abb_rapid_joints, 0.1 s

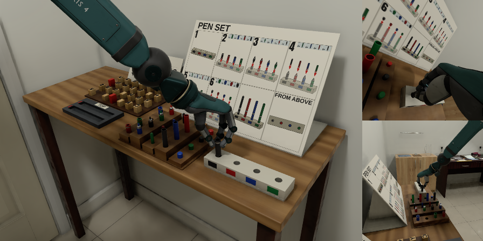R joints 19 41 101 -4 -7, 656 -195 867, 6 -10 -99, 97 -23 8, 2, tips 16 37 124, 21 51 124, 4 57 126. Torso joints 605. Camera 322 -692 1257, 39 78 -48, 88 -48 -7
MoveAbsJ [19.1,40.7,101.1,-3.7,-7.4], vmax, fine, tool0;
g_MoveTo 2.0;
Set_thumb [15.7,36.7,123.7];
Set_index [21.1,50.6,123.7];
Set_middle [3.8,56.7,125.8];
Set_torso [605.0];

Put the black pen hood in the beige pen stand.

MoveAbsJ [19.1,40.9,101.2,-4.1,-7.2], vmax, fine, tool0;
g_MoveTo 0.0;
Set_thumb [16.7,46.9,120.5];
Set_index [20.7,48.7,122.9];
Set_middle [4.6,46.9,121.1];
